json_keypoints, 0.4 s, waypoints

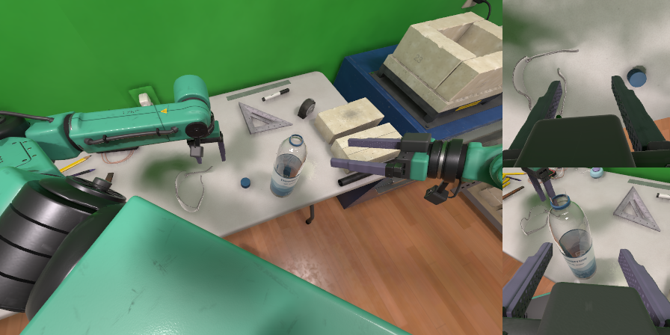R 419 -54 269, 13 83 -55, 93 -29 -21, 80. L 352 273 120, 0 0 -100, 54 -84 0, 60. Camera 112 29 630, 45 21 -87, 42 -91 0
{"right": {"points": [403.2, -153.5, 335.0, 372.5, -39.8, 279.8, 465.8, -68.9, 258.7]}, "left": {"points": [353.1, 273.4, 240.4, 373.9, 239.4, 120.3, 331.0, 307.0, 120.4]}}

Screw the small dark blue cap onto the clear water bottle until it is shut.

{"right": {"points": [420.4, -138.4, 270.0, 361.3, -28.7, 232.9, 461.0, -20.7, 232.7]}, "left": {"points": [367.5, 168.9, 190.3, 394.4, 139.7, 70.2, 340.0, 198.4, 70.4]}}
